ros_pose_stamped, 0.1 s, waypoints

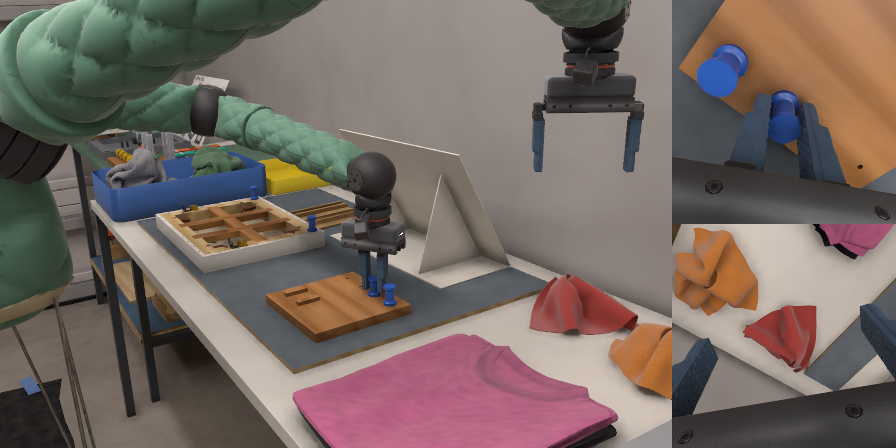R 734 -624 321, 1 0 -100, -63 78 0, 110. L 665 -261 50, 0 0 -100, -35 94 0, 21. Base. Camera -107 -1094 530, 60 74 -30, 76 -64 -4
right_pose: {position: {x: 0.7342, y: -0.6245, z: 0.3214}, orientation: {x: -0.332, y: 0.943, z: 0.000, w: 0.003}}
right_gripper: {position: 0.1100}
left_pose: {position: {x: 0.6647, y: -0.2605, z: 0.0498}, orientation: {x: 0.176, y: -0.984, z: -0.001, w: 0.001}}
left_gripper: {position: 0.0208}
base: {forward: 0.0000, left: 0.0000, turn_left: 0.000}

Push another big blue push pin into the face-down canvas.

right_pose: {position: {x: 0.7343, y: -0.6245, z: 0.3213}, orientation: {x: -0.332, y: 0.943, z: 0.000, w: 0.003}}
left_pose: {position: {x: 0.6635, y: -0.2574, z: 0.0716}, orientation: {x: 0.176, y: -0.984, z: 0.000, w: 0.001}}
left_gripper: {position: 0.0000}
base: {forward: 0.0000, left: 0.0001, turn_left: 0.001}
